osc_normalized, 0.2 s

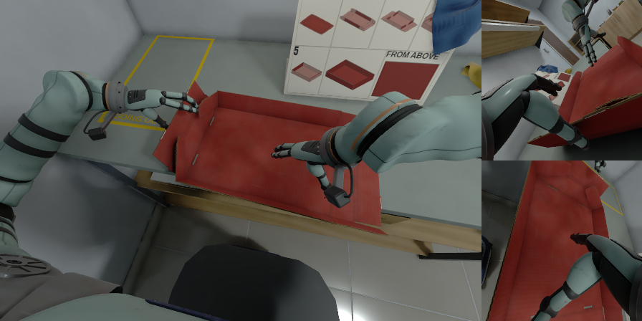R 373 -64 862, -15 -18 -97, 60 76 -23, 81, tips 13 -32 89, 22 116 87, 4 124 90. L 458 241 891, 17 -48 -86, -29 81 -51, 81, tips 13 11 103, 18 -90 104, 3 -89 106. Base. Head 12 48. Camera 198 17 1236, 44 14 -89, 20 -98 -5

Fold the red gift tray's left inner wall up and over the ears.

[-0.054, 0.044, -0.020, -0.020, 0.026, -0.210, -0.99, 0.000, 0.000, 0.000, 0.000, 0.000, 0.000, 0.000, 0.000, 0.000, 0.000, 0.000, 0.000, 0.000, 0.000, 0.000, -1.00, 0.000, 0.000, 0.000, 0.000, 0.000, 0.000, 0.000, 0.000, 0.000, 0.000, 0.000, 0.000, 0.000, 0.000]
